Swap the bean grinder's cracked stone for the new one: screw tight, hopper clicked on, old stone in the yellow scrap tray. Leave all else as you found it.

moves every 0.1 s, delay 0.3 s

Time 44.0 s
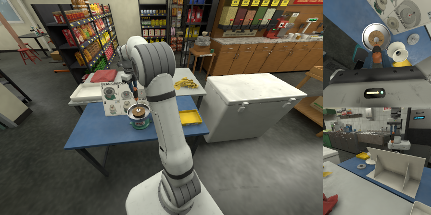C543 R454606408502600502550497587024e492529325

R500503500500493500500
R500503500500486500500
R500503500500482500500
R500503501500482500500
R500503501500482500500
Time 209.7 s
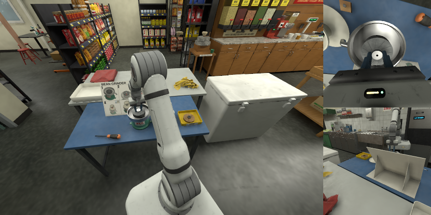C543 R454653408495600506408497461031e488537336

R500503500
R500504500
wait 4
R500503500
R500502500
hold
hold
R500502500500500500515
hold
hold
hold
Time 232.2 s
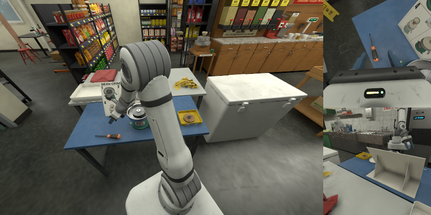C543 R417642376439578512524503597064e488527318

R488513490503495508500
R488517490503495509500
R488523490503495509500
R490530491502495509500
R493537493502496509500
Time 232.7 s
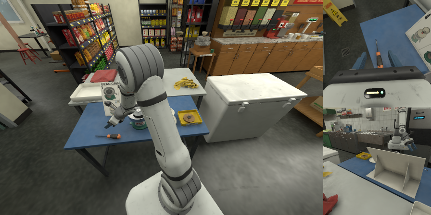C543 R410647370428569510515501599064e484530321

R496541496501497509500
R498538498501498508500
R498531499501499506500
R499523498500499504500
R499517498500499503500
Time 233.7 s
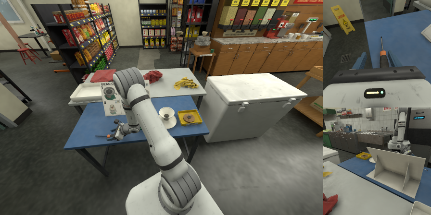C543 R405675366414550506506499600064e469554344

R503502501500500500496
R505505503
R508508506
R509510507500501500500
R513513508500502500500
R514516509
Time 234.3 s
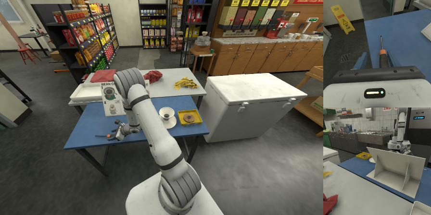C543 R406676366414550506506499600060e469555345

R512517508500501500500
R508516505
R505513501
R504510500
R502506500
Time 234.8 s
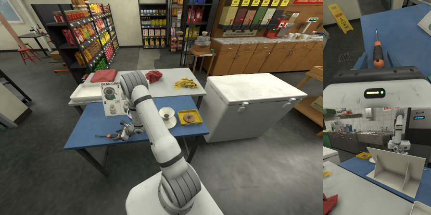C543 R412683370414550507508499600060e471561352

hold
hold
hold
hold
R500500500500500500497
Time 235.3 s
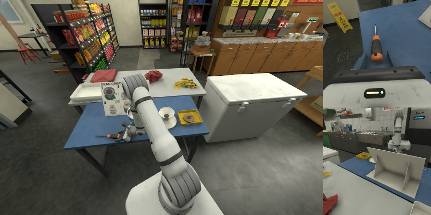C543 R413687371414550508508499600060e471565355

R500500500500500500496
R500500500500500500509
hold
R500500500500500500497
R500500500500500500497
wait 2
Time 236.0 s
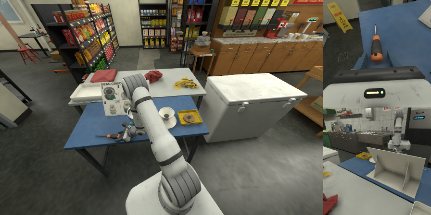C543 R413687371414550508508499600059e471565355

R501499500500500500497
hold
hold
hold
R500500499500500500497
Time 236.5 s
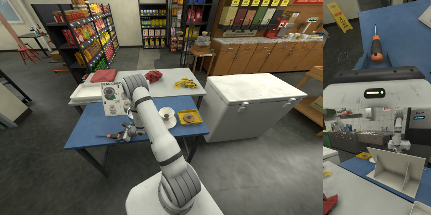C543 R413687371414550508508499600056e471565355

hold
R500500500500500500497
hold
R500500500500500500497
hold
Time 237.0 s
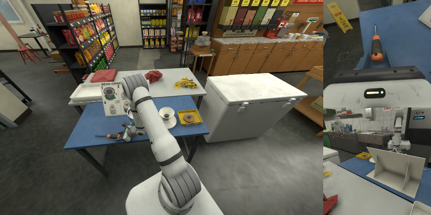C543 R413687371414550508508499600046e471565355

R500500500500500500497
hold
R500499500500500500497
hold
R500500500500500500497
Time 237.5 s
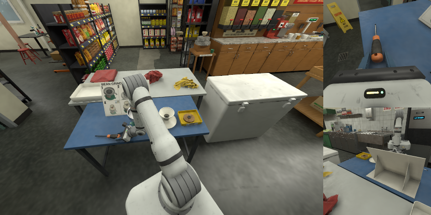C543 R413687371414550508508499600040e471565355

R500500500
R500500500500500500497
hold
hold
hold
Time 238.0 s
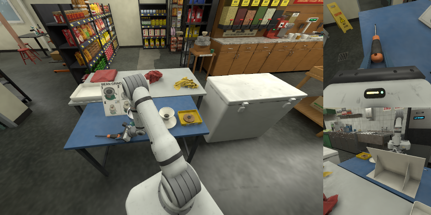C543 R413687371414550508508499600033e471565355

hold
R500500500500500500496
R500500500500500500509
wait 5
R500498499500501500500
R500495498
R499493496500502500500
R499491495500502500500
R498489495500503500500
R497486495500503501500
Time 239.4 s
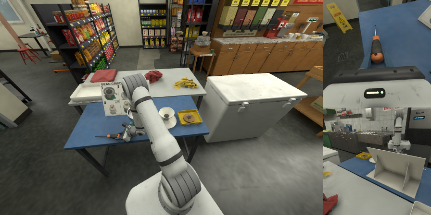C543 R413686371414550509509499600033e471564353

R497486494500504501500
R496486494500504500500
R496487494500504500500
R495486495500503500500
R495486497500503500500
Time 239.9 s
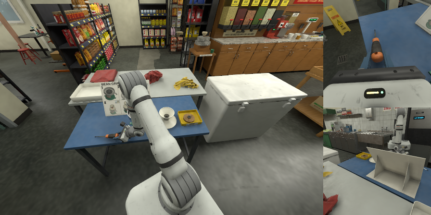C543 R412681368414550513515499599033e470559349

R495485498
R495486499
R494486501
R494488502
R495490501
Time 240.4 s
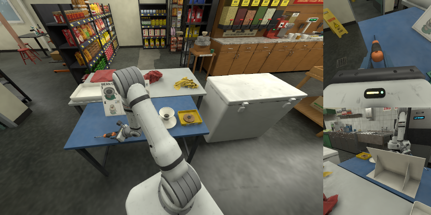C543 R410674366415550518520499598033e469552343

R497493501
R497494500
R498496500
hold
hold
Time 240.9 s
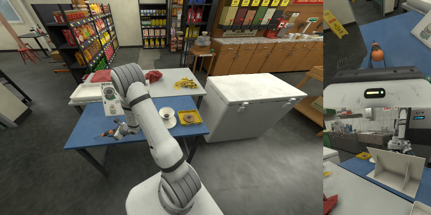C543 R407669367415550518520499598033e470548339

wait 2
R501501500
R502503500
R504506499
R505508498
R505510498
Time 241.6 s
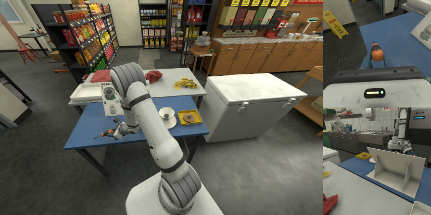C543 R407668367415550518520499598033e470547338

R506512499
R506513500
R506514501500499500500
R506514502500498500500
R505513504500497500500
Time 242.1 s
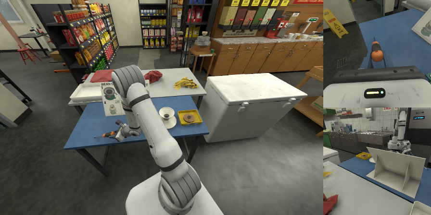C543 R409673366415550518520499598033e469551341

R505513505500496500500
R505513505500496500500
R504514505500496500500
R503514505500497500500
R503512505500497500500
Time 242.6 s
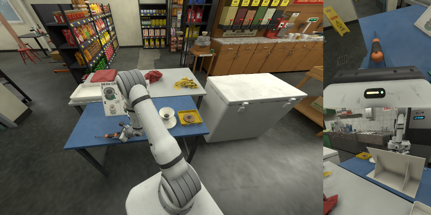C543 R412680368414550513515499599033e470557348

R502509505500497500500
R501506504
R501504502500499500500
R501502501
hold
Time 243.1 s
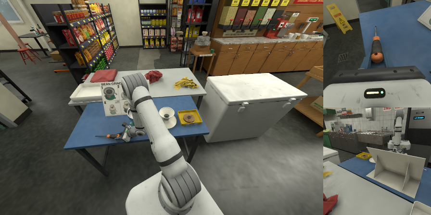C543 R413686370414550508509499600033e471564354

R500500500
hold
hold
R500500500500500500514
R500500500500500500511
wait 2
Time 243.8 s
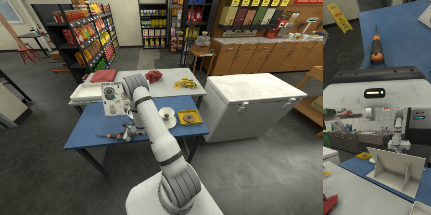C543 R414687371414550508509499600033e471565355

hold
hold
R501498500
R501497500
R501497500
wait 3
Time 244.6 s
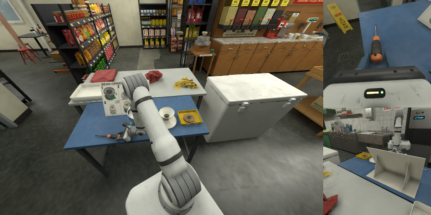C543 R414687371414550508509499600044e471565355

hold
R501500499
hold
R501500499
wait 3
R500500500500500500497
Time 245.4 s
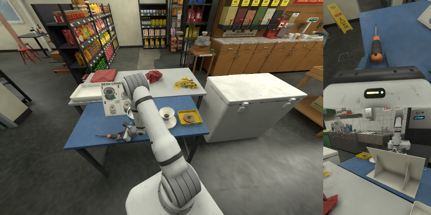C543 R414686370414550508509499600044e472564354

R500500500500500500509
hold
R500499500500500500497
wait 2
R501500500500500500497
hold
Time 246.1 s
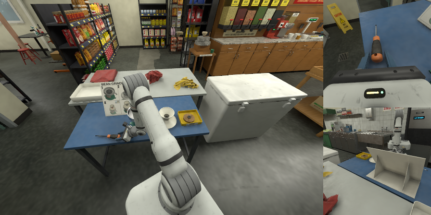C543 R414686370414550508509499600042e472564355

R500500500500500500497
hold
hold
hold
hold
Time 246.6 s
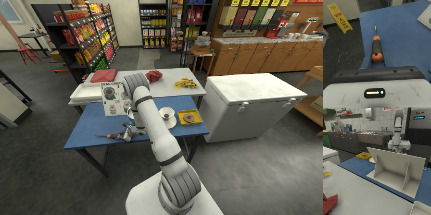C543 R414686371414550508509499600032e472564355

hold
R500497499
R499495499
R499492498500500500497
R499490498500501500496
R498487498500501500509
R497485498500502500497
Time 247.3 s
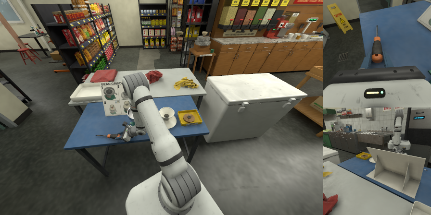C543 R414685370414550508509499600032e472563354

R497483498
R496483498500501500500
R494483499501501500500
R493484498500502500497
R494484498500502500500
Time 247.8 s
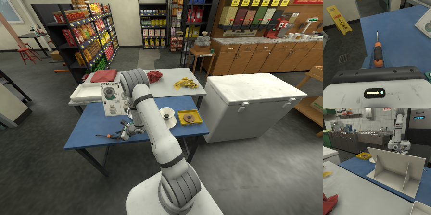C543 R413678369414550510511499599026e472557349

R494485499500501500497
R494487500
R494489501500500500497
R496491501
R497493501500500500497
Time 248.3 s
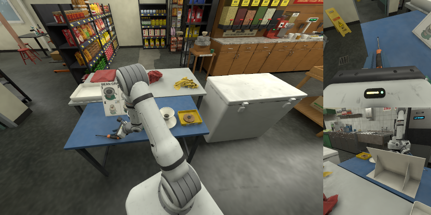C543 R410670369414550512513499599020e473550343

hold
R499499500500500500497
hold
R500500499500500500497
hold
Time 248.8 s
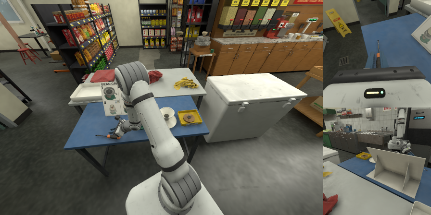C543 R408666369414550512513499599011e473547340

R500500500500500500497
hold
hold
R501500500500500500540
R501500500500500500540
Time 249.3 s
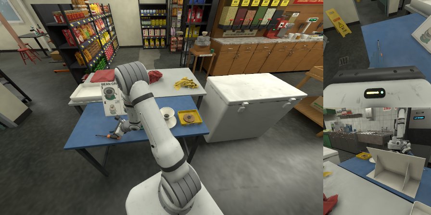C543 R408667369414550512513499599000e473547340

R500500500500500500540
R500499499500500500540
R500499499500500500540
R500500500500500500540
R500500500500500500535
R500500500
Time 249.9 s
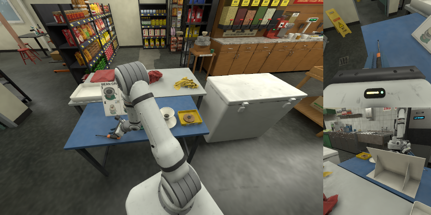C543 R408667369414550512513499599022e473547340

hold
hold
hold
hold
hold
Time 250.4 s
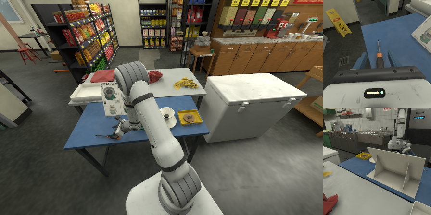C543 R408667369414550512513499599062e473547340

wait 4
R502503500500500500495
R503507500
R505511501
R505514502500500500505
R506519501
R507523501
R507525500
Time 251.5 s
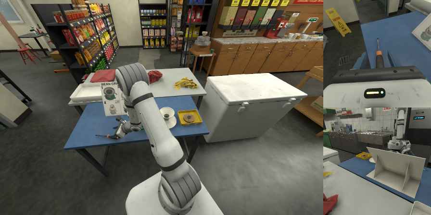C543 R409670369414550512513499599062e473549342

R506524501
R504521501
R502517501
R501513500
R501509499
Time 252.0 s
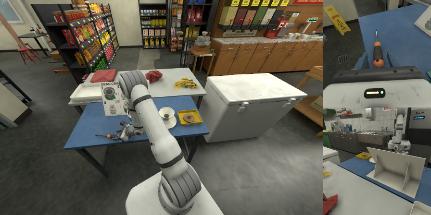C543 R412682370414550512513499599057e471559350

R500505499
hold
R500500500
hold
hold
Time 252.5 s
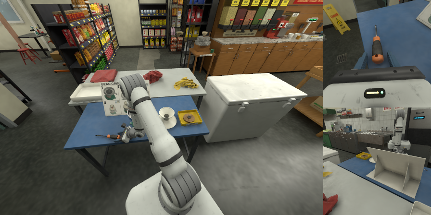C543 R413687369414550512513499599057e469564353

hold
hold
R500500501
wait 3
R500499500500500500497
R500499500500500500509
hold
R500500499500500500497
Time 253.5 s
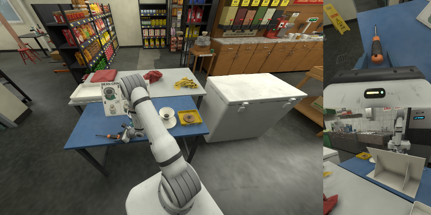C543 R413687370414550512514499599057e469564353

hold
hold
hold
R500500500500500500497
hold
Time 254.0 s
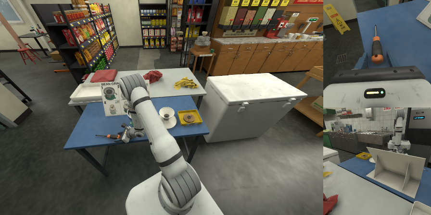C543 R413687370414550512514499599053e469564353

R500500500500500500497
hold
R500499500500500500497
hold
R500500500500500500497
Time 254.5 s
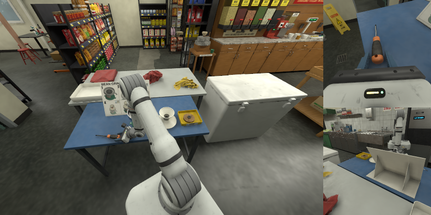C543 R413687370414550512514499599045e469564353

hold
R500500500500500500497
hold
R501499500500500500497
hold
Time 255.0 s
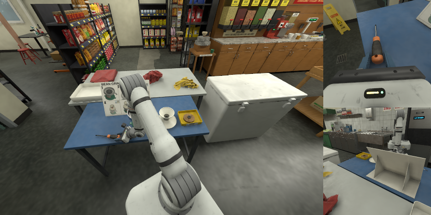C543 R413687370414550512514499599039e469564353

R500500500
hold
hold
hold
R500498500
R500496500
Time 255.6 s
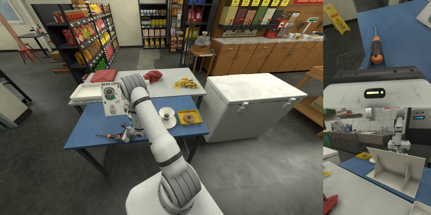C543 R413687370414550512514499599033e469564353

R500494500
R499493500
R499491500
R498490500
R499491500
R499492500
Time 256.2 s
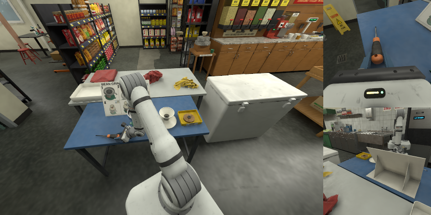C543 R413685370414550512514499599033e470562352

R499494500
R499495500
hold
R500499500500500501497
R500500500500500501496
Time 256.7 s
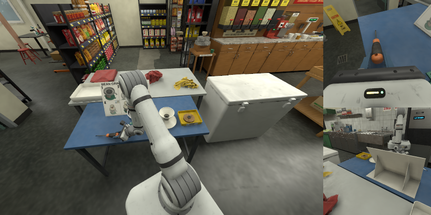C543 R412681370415550512514499599033e471559350

R500500500500500500509
R500499500
hold
hold
hold
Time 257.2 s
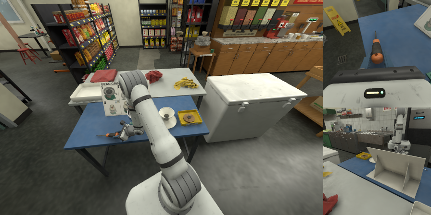C543 R412680370414550512513499599033e471559350

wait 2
R500498500
R499497500
R499495499
R498494499
R498492499
R498491499
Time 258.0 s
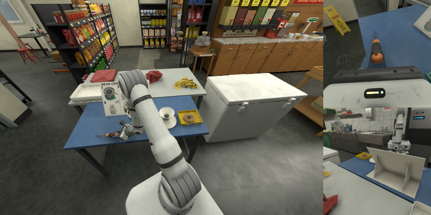C543 R411679370414550512514499599033e471558349

R497490498
R497490498
R496490499
R496490499
R496490500
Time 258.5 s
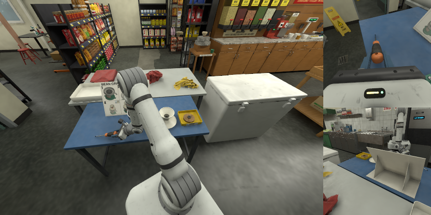C543 R410675369414550512514499599033e471555346

R496491500
R497492501
R497493501
R497495501
R498496500
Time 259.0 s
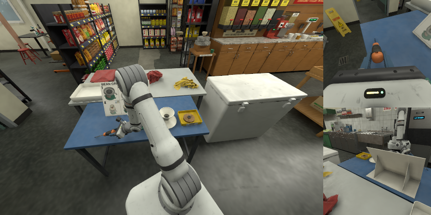C543 R408671369414550512514499599033e472551343

hold
hold
hold
hold
hold
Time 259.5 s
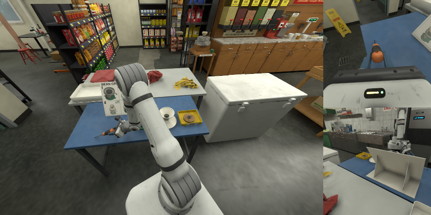C543 R407669370414550512514499599033e472549341

R500500500501500500490
hold
R500500499500500500500
hold
R500499500
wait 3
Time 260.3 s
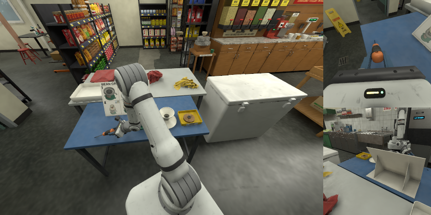C543 R407669369414550512514499599032e472549341

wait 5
R501494501500500499500
R502488502500500498500
R503480504500501497500
R504476505500500496500
R504473506506496494500
R504473506513492493500
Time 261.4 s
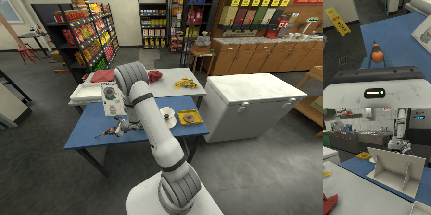C543 R408666370415552512513499599032e474545338

R503476505521486493500
R502480504526482493500
R502482505528480492500
R503482505528479492500
R504483505528478491500
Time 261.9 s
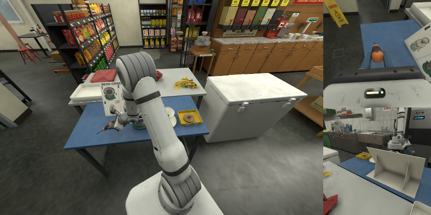C543 R409654373420558513502481598032e480536330

R505484505527478491500
R505483506527478491500
R506482506526478491500
R506482506526478490500
R506483505525478490500
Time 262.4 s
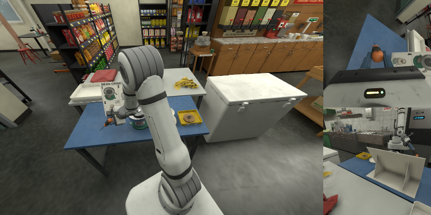C543 R411645376424564514462441571032e485531323

R506483505525477490500
R507483506524476489500
R508484506524476488500
R508483506523475488500
R508483506522475488500
